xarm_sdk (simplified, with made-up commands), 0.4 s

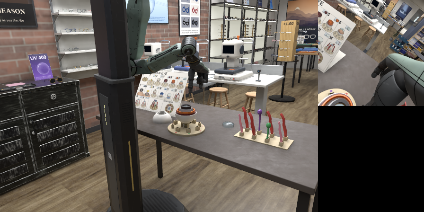R 300 -119 1032, -1 6 -100, 94 33 1, 60, tips 20 1 150, 20 108 150, 8 53 90, -14 48 80. Base. Camera -512 -1084 1314, 49 82 -29, 85 -52 -4
arm.set_servo_cartesian([300.4, -119.3, 1031.6, 179.5, -3.7, 109.2])
arm.set_gripper_position(443)
arm.move_thumb(19.9, 1.2, 150.1)
arm.move_index(19.5, 108.1, 149.8)
arm.move_middle(7.5, 52.6, 89.9)
arm.move_ring(-13.7, 48.0, 79.8)
base.move(0.0, 0.0, 0.0)

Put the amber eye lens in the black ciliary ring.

arm.set_servo_cartesian([367.8, -70.9, 1068.4, 178.7, -6.2, 117.7])
arm.set_gripper_position(320)
arm.move_thumb(19.8, 10.7, 148.1)
arm.move_index(21.6, 91.0, 132.7)
arm.move_middle(7.5, 52.6, 89.8)
arm.move_ring(-13.7, 48.1, 79.9)
